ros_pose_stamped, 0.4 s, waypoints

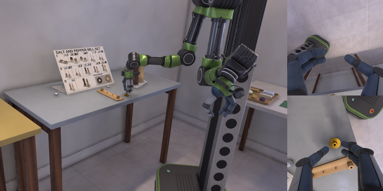R 505 -198 44, 0 0 -100, -49 87 0, 30, tips 0 -25 145, 12 23 147, -12 23 147. L 120 553 232, 0 0 -100, 87 50 0, 42, tips 0 30 129, 12 -29 131, -12 -29 131. Base. Camera 418 1408 605, -2 -94 -35, -100 -1 9
right_pose: {position: {x: 0.5052, y: -0.1983, z: 0.0442}, orientation: {x: 0.254, y: -0.967, z: -0.002, w: 0.001}}
right_gripper: {position: 0.0305}
right_thumb: {thumb_x: 0.0000, thumb_y: -0.0245, thumb_z: 0.1454}
right_index: {index_x: 0.0115, index_y: 0.0230, index_z: 0.1470}
right_middle: {middle_x: -0.0115, middle_y: 0.0231, middle_z: 0.1468}
left_pose: {position: {x: 0.1202, y: 0.5530, z: 0.2325}, orientation: {x: 0.501, y: 0.865, z: -0.002, w: 0.001}}
left_gripper: {position: 0.0416}
left_thumb: {thumb_x: 0.0000, thumb_y: 0.0301, thumb_z: 0.1294}
left_index: {index_x: 0.0115, index_y: -0.0287, index_z: 0.1308}
left_middle: {middle_x: -0.0115, middle_y: -0.0286, middle_z: 0.1307}
base: {forward: 0.0000, left: 0.0000, turn_left: 0.000}

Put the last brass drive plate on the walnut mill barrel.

right_pose: {position: {x: 0.5048, y: -0.1990, z: 0.0198}, orientation: {x: 0.250, y: -0.968, z: -0.002, w: 0.002}}
right_gripper: {position: 0.0309}
right_thumb: {thumb_x: 0.0000, thumb_y: -0.0246, thumb_z: 0.1453}
right_index: {index_x: 0.0115, index_y: 0.0238, index_z: 0.1470}
right_middle: {middle_x: -0.0115, middle_y: 0.0230, middle_z: 0.1468}
left_pose: {position: {x: 0.1195, y: 0.5528, z: 0.2326}, orientation: {x: 0.505, y: 0.863, z: -0.001, w: 0.000}}
left_gripper: {position: 0.0417}
left_thumb: {thumb_x: 0.0000, thumb_y: 0.0301, thumb_z: 0.1293}
left_index: {index_x: 0.0115, index_y: -0.0285, index_z: 0.1308}
left_middle: {middle_x: -0.0115, middle_y: -0.0283, middle_z: 0.1307}
base: {forward: 0.0002, left: -0.0005, turn_left: 0.000}
